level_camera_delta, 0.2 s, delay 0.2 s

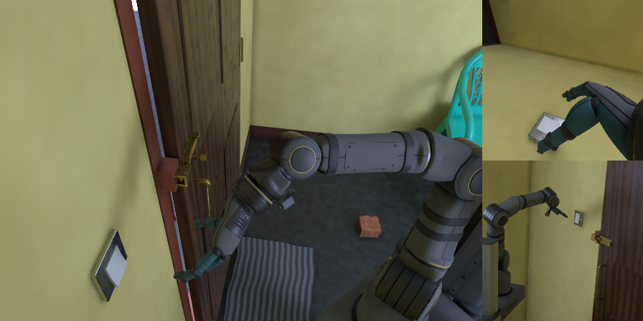R -73 535 339, -78 62 12, -16 0 -99, 81, tips 12 -11 103, 18 88 105, 3 90 105. Camera 1813, 0 71 71, 100 -1 0

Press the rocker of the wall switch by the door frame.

done
